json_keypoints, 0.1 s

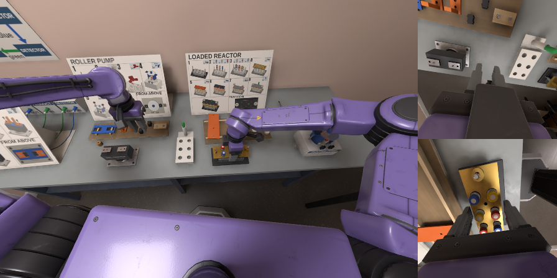R 408 -67 53, 0 0 -100, -99 -16 0, 68. L 425 308 162, 0 0 -100, 15 -99 0, 25. Base. Head 5 59. Camera 118 6 620, 52 5 -85, 9 -100 0
{"right": {"points": [408.7, -67.1, 173.0, 451.8, -60.3, 52.9, 365.0, -74.1, 53.2]}, "left": {"points": [425.1, 307.9, 281.6, 428.2, 285.8, 161.5, 421.3, 330.3, 161.6]}, "base": [0.0, 0.0, 0.000], "head": [0.088, 1.023]}

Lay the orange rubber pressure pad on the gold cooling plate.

{"right": {"points": [407.9, -67.1, 181.9, 450.9, -60.3, 61.8, 364.1, -74.1, 62.1]}, "left": {"points": [425.1, 307.7, 281.7, 428.2, 285.6, 161.6, 421.3, 330.1, 161.7]}}
